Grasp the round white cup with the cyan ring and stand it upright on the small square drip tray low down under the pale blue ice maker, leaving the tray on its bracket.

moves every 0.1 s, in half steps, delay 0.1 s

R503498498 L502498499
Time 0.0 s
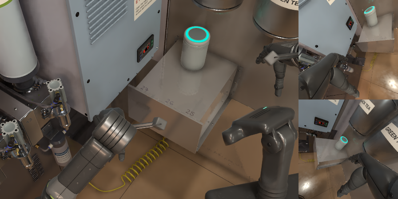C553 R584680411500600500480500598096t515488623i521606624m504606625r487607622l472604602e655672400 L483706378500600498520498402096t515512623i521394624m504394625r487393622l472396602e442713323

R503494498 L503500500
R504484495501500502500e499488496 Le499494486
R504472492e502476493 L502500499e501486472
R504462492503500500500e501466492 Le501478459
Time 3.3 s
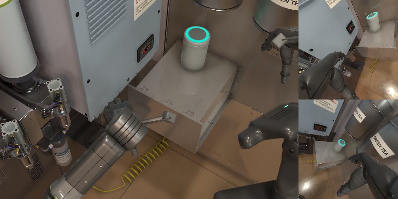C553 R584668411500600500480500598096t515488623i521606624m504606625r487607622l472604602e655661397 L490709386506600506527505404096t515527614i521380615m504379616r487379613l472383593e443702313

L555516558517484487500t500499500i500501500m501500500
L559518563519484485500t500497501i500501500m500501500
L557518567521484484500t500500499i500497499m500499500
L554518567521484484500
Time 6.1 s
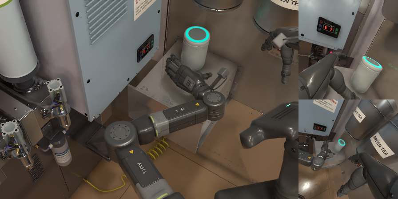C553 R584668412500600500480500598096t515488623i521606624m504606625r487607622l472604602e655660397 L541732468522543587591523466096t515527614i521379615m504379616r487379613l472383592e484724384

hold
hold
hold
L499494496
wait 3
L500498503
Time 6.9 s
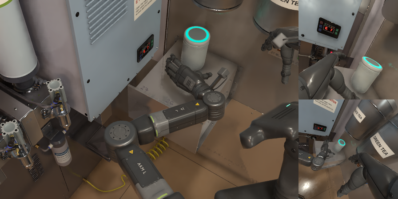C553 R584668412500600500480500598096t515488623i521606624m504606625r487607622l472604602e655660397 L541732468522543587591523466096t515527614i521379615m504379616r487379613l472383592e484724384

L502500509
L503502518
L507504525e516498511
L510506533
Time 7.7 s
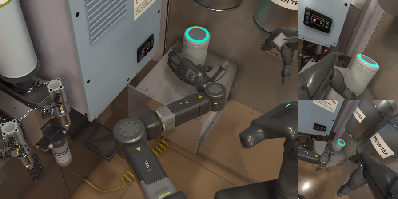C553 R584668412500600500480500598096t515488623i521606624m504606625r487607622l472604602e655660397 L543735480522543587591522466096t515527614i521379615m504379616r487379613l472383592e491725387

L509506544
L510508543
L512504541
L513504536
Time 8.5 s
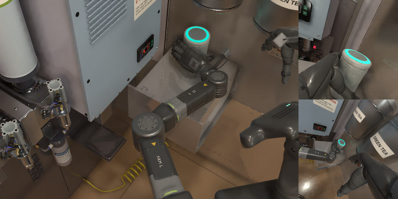C553 R585668412500600500480500598096t515488623i521606624m504606625r487607622l472604602e655660397 L548738496522543588591522466096t515527614i521379615m504379616r487379613l472383592e503724392

hold
hold
Lt500495503i500507505m500506504r500505504l500505505
hold
Lt500495503i500508505m500506504r500505504l500505504
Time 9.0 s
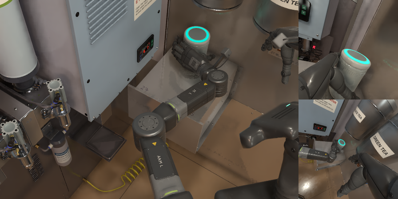C553 R584668412500600500480500598096t515488623i521606624m504606625r487607622l472604602e655660397 L548738496522543588591522466096t515525616i521382618m504381618r487381615l472386595e504724392

Li500509505m500506503r500506504l500506504
Li500504501m500505503r500506503l500508505
Lt500498501m500505503r500507503l500507504
Lt500497502i500500499m500504503r500506503l499505503
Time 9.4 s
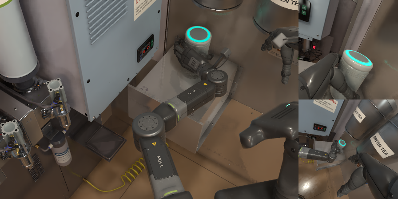C553 R584668412500600500480500598096t515488623i521606624m504606625r487607622l472604602e655660397 L548738496522543588591522466096t515521618i521390623m504388622r488388619l473398604e504724392

L502498499501500502500t500496502m500505502r500505502l499505503
Lt500495503m500505501r500504501l499505502
Lt500495503m500506501r500505500
Lt500495503r500505500
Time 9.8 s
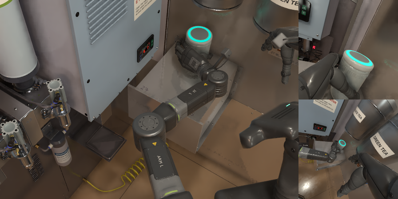C553 R584668412500600500480500598096t515488623i521606624m504606625r487607622l472604602e655660397 L548738496522543588591523466096t515516621i521392623m504394625r488395621l472406607e504724392

Lt500494502m500506500r500505500l500505502
Lt500498501m500505500r500506500l501510502
Lm500505500r500506500
Lm500505500r500505500
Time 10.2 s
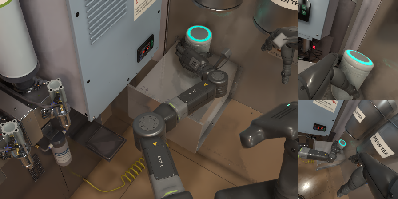C553 R585668412500600500480500598096t515488623i521606624m504606625r487607622l472604602e655660397 L548738496522543588591523466096t515515622i520392623m504401625r488402621l473414609e504724392

Lm500505500r500506500l500503500
Lm500505500r500506500l500504500
Lm500505500r500506500
Lm500505500r500505500l500503500
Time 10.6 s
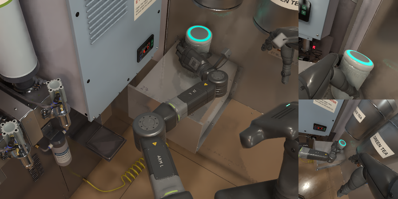C553 R584668412500600500480500598096t515488623i521606624m504606625r487607622l472604602e655660397 L548738496522543588591523466096t515514623i520392623m504407625r488409621l473420610e504724392

Lt500493502i501505502m500501500r500496500l499492500
L499494496t500481504i500511503m500503500l499484497
L499488496t500469505i500516505m500507500
L497480492t500469504i500514504m500510500r500498500
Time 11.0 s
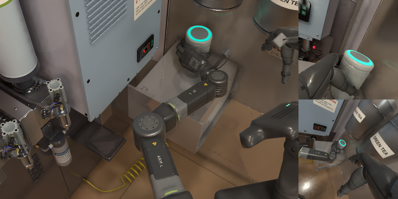C553 R584668412500600500480500598096t515488623i521606624m504606625r487607622l472604602e655660397 L548738496522543588591523466092t515509624i520398625m504407625r488407621l472409608e504724392

L495474491t501467503i500514502m500516498r499500500l501499500
L493472485t502469503m500517498r500504500l501503502
L494474479t504469503
L493478475t504467503i500511502m501514499
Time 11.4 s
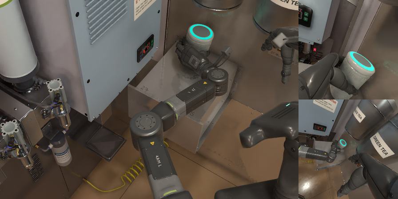C553 R584668412500600500480500598096t515488623i521606624m504606625r487607622l472604602e655660397 L547734494522543588591523466088t513508624i521402627m503409625r487408621l473407608e502723392

L492482473
L493488478e482494496
L495492484i499509502
hold
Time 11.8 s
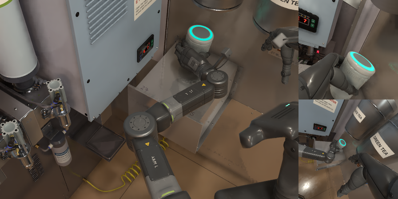C553 R584668412500600500480500598096t515488623i521606624m504606625r487607622l472604602e655660397 L546731489522543588591523466087t513508624i521403627m504409625r488410621l473408608e498722391

Lt505466503
hold
hold
L499496496
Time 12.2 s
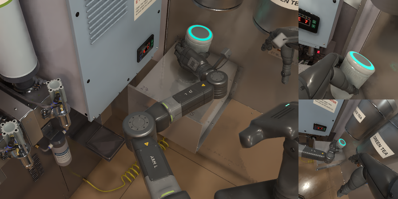C553 R584668412500600500480500598096t515488623i521606624m504606625r487607622l472604602e655660397 L545731489522543588591523466087t515507624i520402627m503408626r488410621l473408608e497721390

L499496493
L497494487
L494492479
L490490475502500499500t502467503
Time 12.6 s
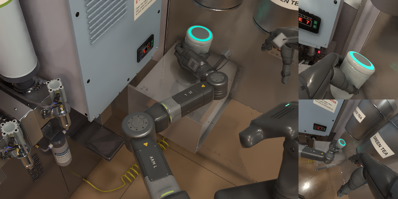C553 R584668412500600500480500598096t515488623i521606624m504606625r487607622l472604602e655660397 L545731488522543588591523466087t515507624i520402627m503408626r488410621l473408608e497722390

L488490469
L487490464
L484488459e472494486
L481484452500500497500
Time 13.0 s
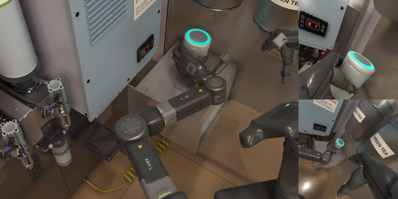C553 R584668412500600500480500598096t515488623i521606624m504606625r487607622l472604602e655660397 L543730481522542588591523466087t515507625i520402627m503408626r488410621l473408608e492722388

L478482446
L476490443t501468503i500509502m501516499
L474492444e460498478
L469494443502500499500
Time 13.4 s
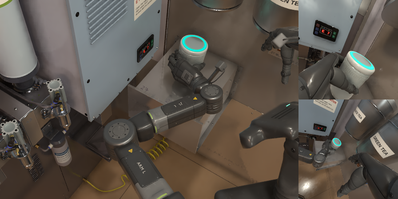C553 R584668412500600500480500598096t515488623i521606624m504606625r487607622l472604602e655660397 L538727470523542588591522466087t515507625i520402626m504408626r488410621l473408608e484722384

L467492444
L464494444500498497500
L466496443e461500469
L464498444502498499500
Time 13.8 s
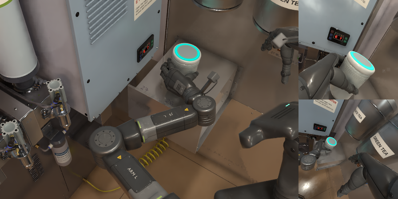C553 R584668411500600500480500598096t515488623i521606624m504606625r487607622l472604602e655660397 L531727459522541588592521467087t514506625i520402626m504407626r488410621l473408608e475722378

L464496444502498499500
L466496446500498497500e463500465
L464498444500496497500
L463498443502496499500t503469502i499508501
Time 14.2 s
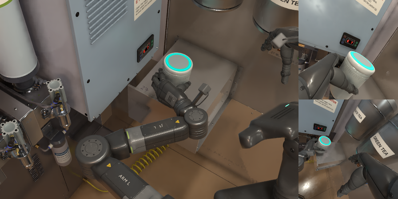C553 R584668412500600500480500598096t515488623i521606624m504606625r487607622l472604602e655660397 L523727447522540589593520468087t514506625i520402626m504407626r488410621l473408608e467722371

L462500438502494499500e465500458
L462504438502492499500
L460508442500492500500
L464514450500490500500
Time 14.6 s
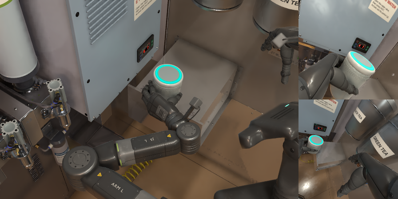C553 R584668411500600500480500598096t515488623i521606624m504606625r487607622l472604602e655660397 L515728435518539590594519473087t514507624i519402626m504408626r488410621l473408608e459723362

L468518459502488499500
L475528471500488497500e494536476
L478538479500488497500e501552479
L482552483502486499500e507566479
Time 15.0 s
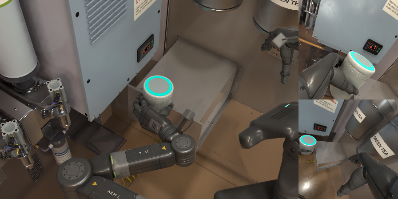C553 R584668411500600500480500598096t515488623i521606624m504606625r487607622l472604602e655660397 L508733427511539591596518480087t514507624i519402626m504408626r488410621l473408608e456727355

L483562485503484498500e514572479
L486566488503484498500e517574477
L487568490502486499500e520576474
L486562495502486499500e522570473
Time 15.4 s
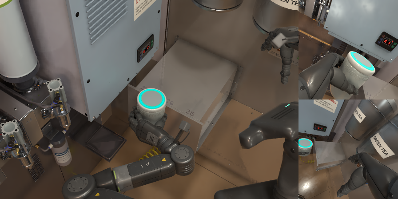C553 R584668411500600500480500598096t515488623i521606624m504606625r487607622l472604602e655660397 L504747425502538593598517491087t514507624i519402626m504408626r488410621l473408608e458741351

L487558500502486499500e526566472
L487556503502484499500e531564471
L487558503502484499500t503468503i500507501e534564472
L485558504502484499500e534560472
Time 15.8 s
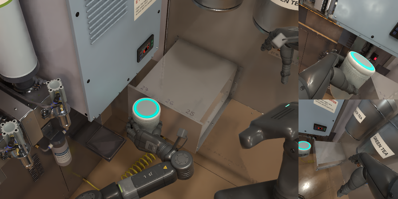C553 R584668411500600500480500598096t515488623i521606624m504606625r487607622l472604602e655660397 L501760425492537593599516502087t514507624i519402626m504408626r488410621l473408608e463755345

L484558505502486499500e537558469
L482556506502486499500e538554468
L482556503502486499500e541552468
L484556505503486500500e545550470
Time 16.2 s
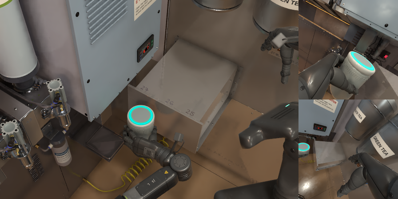C553 R584668412500600500480500598096t515488623i521606624m504606625r487607622l472604602e655660397 L496773427483537592598515512087t514507625i519402626m504408626r488410621l473408608e470767338

L485556507503486500500e549550472
L486556508502488499500e555546473
L489556506502488499500e556542474
L489558506502488499500e560540479
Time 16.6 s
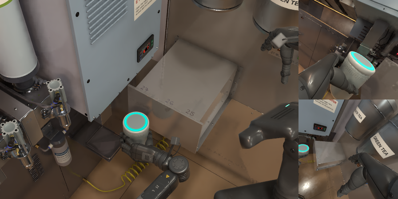C553 R584668412500600500480500598096t515488623i521606624m504606625r487607622l472604602e655660397 L493785429475536590597514522087t514507625i519402626m504408626r488410621l473408608e481778332

L489560506500488500500e561536484
L489556506500490500500i500506501m501515499
L491550507502492499500
L491544507502492499500
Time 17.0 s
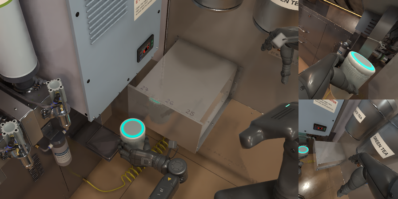C553 R584668412500600500480500598096t515488623i521606624m504606625r487607622l472604602e655660397 L490798430468535588595514529087t514506625i519402626m504408626r488410621l473408608e492784329

L488536507500494500500
L488528507500496500500
L486524505500496500500
L491520505500496500500
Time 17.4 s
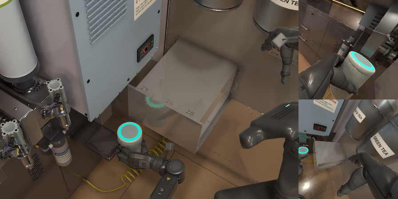C553 R584668412500600500480500598096t515488623i521606624m504606625r487607622l472604602e655660397 L487807432464535587593514533086t514506625i519402626m504408626r488410621l473408608e495785330

L495516504
L497508502
L498504501
hold
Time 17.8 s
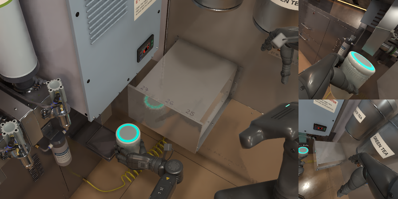C553 R584668412500600500480500598096t515488623i521606624m504606625r487607622l472604602e655660397 L486810433463535586593514534086t514506625i519402626m504408626r488410621l473408608e497786332

hold
hold
hold
L496496501
L492496503t502469503i501506501m501516499
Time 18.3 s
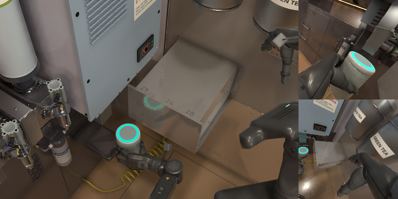C553 R584668412500600500480500598096t515488623i521606624m504606625r487607622l472604602e655660397 L486811433463535586593514534086t514506625i519402626m504408626r488410621l473408608e497786332

L486494508
L480494513501502502500
L471496518501504502500
L465498520503506500500
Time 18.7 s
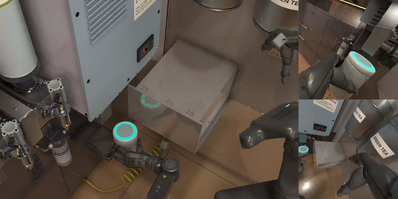C553 R584668412500600500480500598096t515488623i521606624m504606625r487607622l472604602e655660397 L482810435463535586593514534087t514506625i520402626m504408627r488410621l473408608e496785333

L462498522503506500500
L460500523502506499500e475486514
L461500525500506500500
L462500527501508502500e490492510
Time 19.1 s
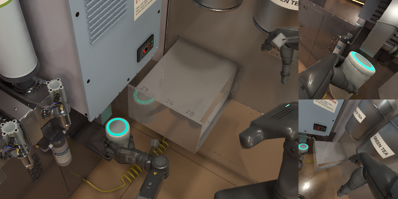C553 R584668412500600500480500598096t515488623i521606624m504606625r487607622l472604602e655660397 L474811441467534588595514530086t514506625i520402626m504408627r488410621l473408608e492783335

L462498527501508502500
L461496525502506499500e496496508
L462494522502506499500
L463498521500506500500e499494511
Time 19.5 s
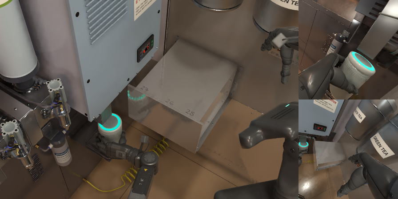C553 R584668412500600500480500598096t515488623i521606624m504606625r487607622l472604602e655660397 L466811447472533590596514525086t514506625i520402626m504408627r488410621l473408608e490781337

L468500517e509498511
L480504513500502500500e517504509
L488504507
L492502503500502500500e510504503
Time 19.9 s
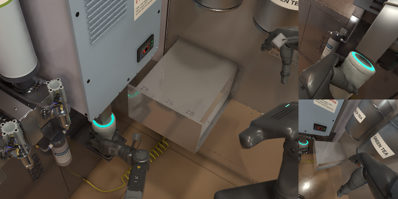C553 R584668411500600500480500598096t515488623i521606624m504606625r487607622l472604602e655660397 L460813450474533591596514522086t514506625i520402626m504408627r488410621l473408608e491781339

hold
hold
L500494497
Lt504469502
hold
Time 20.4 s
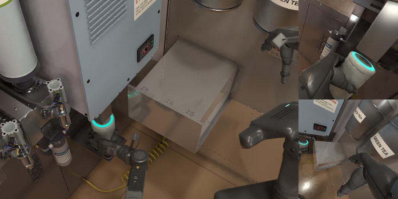C553 R584668411500600500480500598096t515488623i521606624m504606625r487607622l472604602e655660397 L459813451475533591597514522086t514506625i520402626m504408627r488410621l473408608e492781339

L500498497
L500500497e511506501
L502504496503500500500e523510500
L503508498e531514501
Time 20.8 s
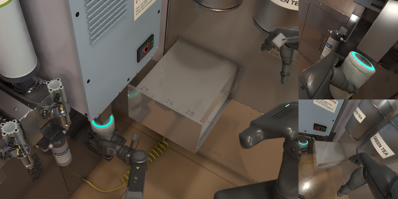C553 R584668412500600500480500598096t515488623i521606624m504606625r487607622l472604602e655660397 L459814451475533591597514522086t515506625i520402626m504408627r488410621l473408608e493782339

L502508499e537514502
L502510496e542516503
L502508496e542514503
L502508496e539510505
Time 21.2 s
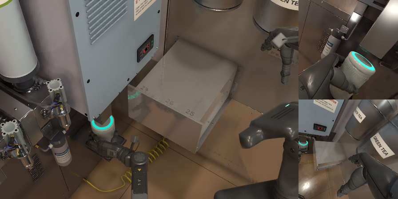C553 R584668412500600500480500598096t515488623i521606624m504606625r487607622l472604602e655660397 L459817450475532591597514522086t515506625i520402626m504408627r488410621l473408608e500785338

L502504499e539508508
L502502499e545508509
L502504499e546508510
Lt501469502e543504513
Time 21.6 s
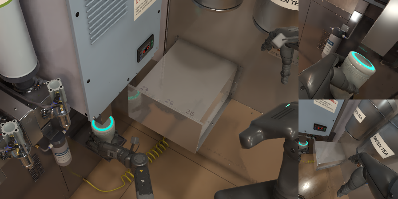C553 R584668411500600500480500598096t515488623i521606624m504606625r487607622l472604602e655660397 L459818450475532591597514522086t516506625i520402626m504408627r488410621l473408608e508787339

L502502499e531502511
hold
hold
hold
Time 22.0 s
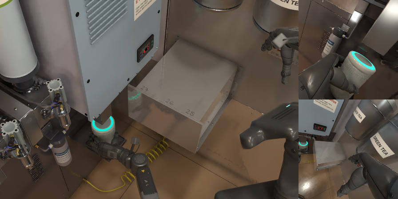C553 R584668411500600500480500598096t515488623i521606624m504606625r487607622l472604602e655660397 L459819450475532591597514522086t516506625i521402626m505408627r488410621l473408608e515787341

Lt499477503i499504501m500512499
Lt500492502i500501501m500504500
Lt500501500i500499500m500499500r500499500l500499500
Li500499499r500498500
Lt499502499i500497499m500499500r500497500l500498499
Li500497499m500499500r500497500l500497499
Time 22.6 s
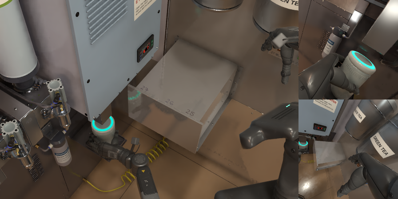C553 R584668412500600500480500598096t515488623i521606624m504606625r487607622l472604602e655660397 L460819450475532591597514522089t517508625i520401626m505406627r488409621l473408608e515788341

Lt499505498i500493497m500493500r500493500l500493497
Lt499511495i500487494m500482496r500486499l500488494
Lt499515493i500482490m499480493r500478494l499479486
Lt503516491i500483489m499482490r500477490
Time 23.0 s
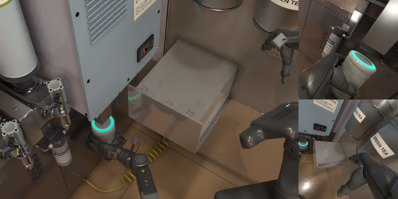C553 R584668412500600500480500598096t515488623i521606624m504606625r487607622l472604602e655660397 L459819450475532591597514522096t516512623i520394623m505398626r488401621l473402606e515788341

Lt500510493m499488492l499487490
Lt498505496i501496497m500493495r500492495
Lt498502499i501500501
hold
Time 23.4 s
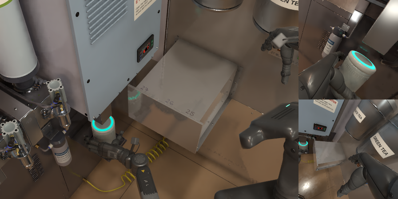C553 R584668411500600500480500598096t515488623i521606624m504606625r487607622l472604602e655660397 L459819450475532591597514522096t515527614i521377613m504379616r487378612l473387596e515788341

Li500501501
hold
hold
L504496495
L504494489e496504488
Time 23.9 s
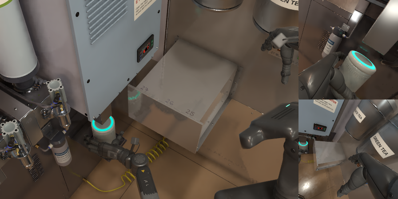C553 R584668411500600500480500598096t515488623i521606624m504606625r487607622l472604602e655660397 L459819450475532591597514522096t515528614i521378614m504378615r487378612l473387596e515788341

L511490481e494508476
L518488474l499497497
L527486464
L534482456e512512450
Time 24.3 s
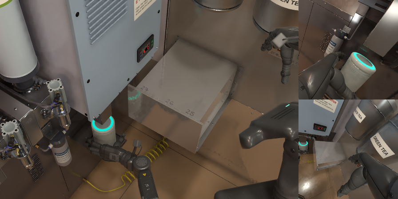C553 R584668411500600500480500598096t515488623i521606624m504606625r487607622l472604602e655660397 L462817446475532591597514522096t515528614i521378614m504378615r487378612l473387596e515789336

L539482455e504510446
L539482459
L542484460e500508452
L545480460e495506454
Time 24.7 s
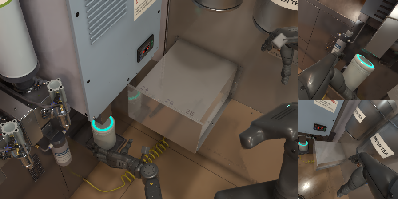C553 R584668411500600500480500598096t515488623i521606624m504606625r487607622l472604602e655660397 L470814437475533591597514522096t515528614i521378614m504378615r487378612l473387596e518792325

L549480462e490502457
L553480464e499500463
L550484469l499497497
L538490478e501502479
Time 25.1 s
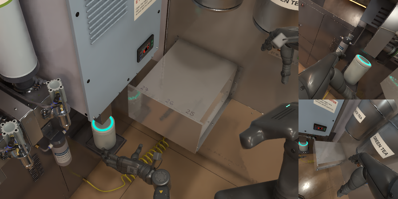C553 R584668411500600500480500598096t515488623i521606624m504606625r487607622l472604602e655660397 L481810429475533591597514522096t515528614i521378614m504378615r487378612l473387595e517792315

L526494485e489500489
L515496491
Le492498499
hold
